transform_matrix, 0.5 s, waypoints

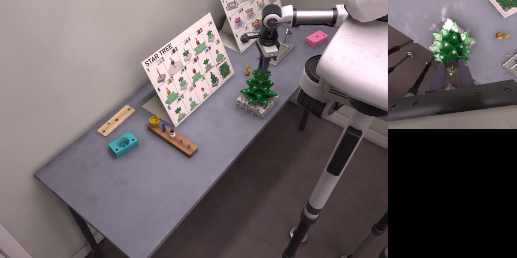R 510 -208 1006, 0 0 -100, 70 -71 0, 25. Base. Camera 113 850 1948, 36 -53 -77, -83 -56 -1
matrix: 0.711 0.704 0.001 0.510 0.704 -0.711 -0.002 -0.208 -0.001 0.002 -1.000 1.006; gripper: 0.025
base: 0.000 0.000 0.000

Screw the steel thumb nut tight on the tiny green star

matrix: 0.951 -0.309 -0.001 0.510 -0.309 -0.951 -0.002 -0.208 -0.001 0.002 -1.000 1.007; gripper: 0.017
